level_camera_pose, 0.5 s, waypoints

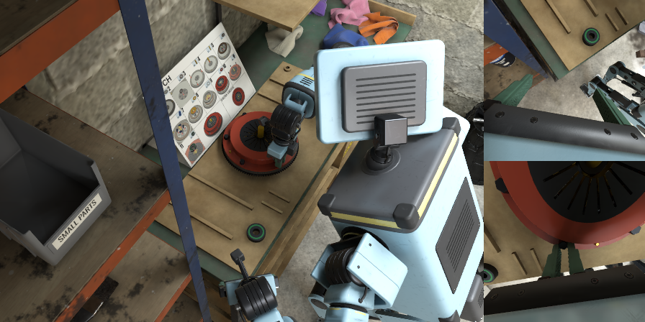R 123 1163 807, 0 100 0, 53 1 85, 14. L 11 1083 381, -9 88 47, 98 0 19, 110. Base. Camera 1237, 0 82 57, 100 0 0
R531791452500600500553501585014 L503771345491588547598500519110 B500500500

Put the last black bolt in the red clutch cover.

R531792452500600500564500577000 L503771345491588547598500518110
